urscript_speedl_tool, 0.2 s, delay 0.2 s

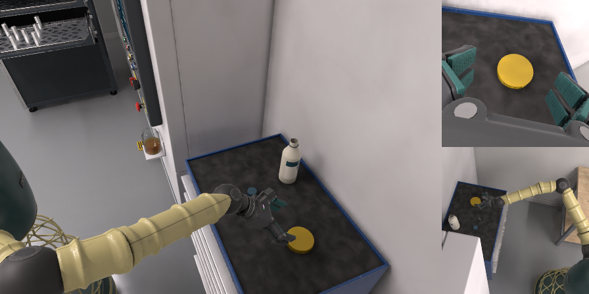R 187 833 542, 79 61 5, 6 1 -100, 112. Camera 1888, -1 68 73, 100 2 0

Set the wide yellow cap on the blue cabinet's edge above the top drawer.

speedl(in_tool([0.003, 0.016, 0.025, 0.00, 0.00, 0.00]), a=5)
rq_move(0)
